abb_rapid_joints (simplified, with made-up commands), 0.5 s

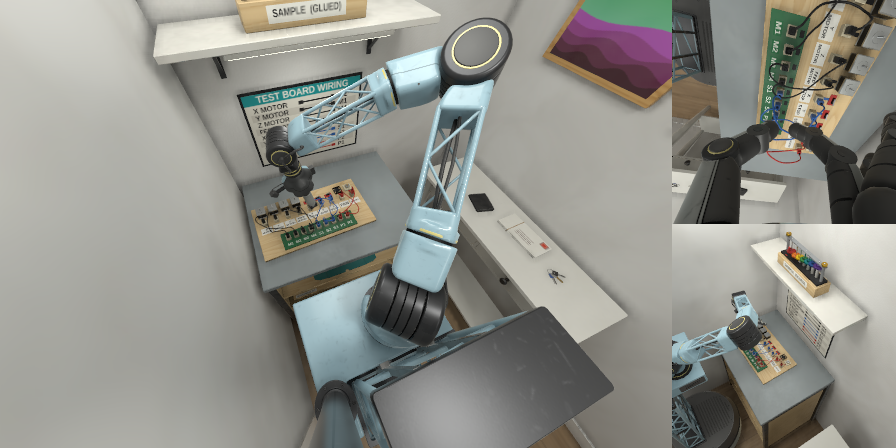R joints 45 54 82 128 110 -73 -114, 542 77 225, 4 -19 -98, 98 18 1, 12, tips 0 -19 176, 30 125 157, 0 16 178, -30 123 159. Torso joints 614. Base. Camera 5 178 901, 50 -20 -84, -37 -93 0
MoveAbsJ [45.4,54.5,81.7,128.4,109.9,-73.2,-114.0], v10, fine, tool0;
g_MoveTo 12.1;
Set_thumb [0.0,-19.1,176.2];
Set_index [30.3,124.7,156.8];
Set_middle [0.0,16.3,177.6];
Set_ring [-30.3,122.7,158.8];
Set_torso [613.5];
Set_base [0.0,0.0,0.0];

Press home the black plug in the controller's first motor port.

MoveAbsJ [37.9,53.3,81.0,133.1,103.4,-74.6,-116.3], v100, fine, tool0;
g_MoveTo 12.2;
Set_thumb [0.0,-19.0,175.6];
Set_index [30.3,124.1,156.7];
Set_middle [0.0,16.7,177.8];
Set_ring [-30.3,125.2,157.0];
Set_torso [612.2];
Set_base [0.1,-0.1,0.0];
